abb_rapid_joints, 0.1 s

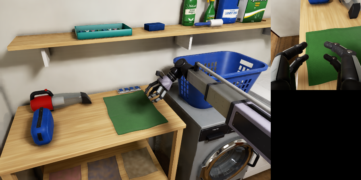R joints 5 131 156 49 -90 1, 828 121 181, 6 75 -66, 100 -9 -1, 40, tips 19 -28 147, 18 28 147, -18 28 147, -18 -28 147. Torso joints 863. Camera 4 501 734, 82 -29 -49, -33 -94 0
MoveAbsJ [4.7,130.8,155.5,48.7,-90.2,0.9], vmax, fine, tool0;
g_MoveTo 39.8;
Set_thumb [18.6,-27.9,146.7];
Set_index [18.4,27.9,146.6];
Set_middle [-18.4,28.2,146.8];
Set_ring [-18.4,-27.8,146.9];
Set_torso [863.0];

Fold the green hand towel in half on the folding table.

MoveAbsJ [2.1,126.2,150.6,32.9,-90.1,1.6], vmax, fine, tool0;
g_MoveTo 39.6;
Set_thumb [18.5,-27.3,146.5];
Set_index [18.4,27.6,146.6];
Set_middle [-18.4,28.4,146.9];
Set_ring [-18.4,-27.6,146.9];
Set_torso [864.0];
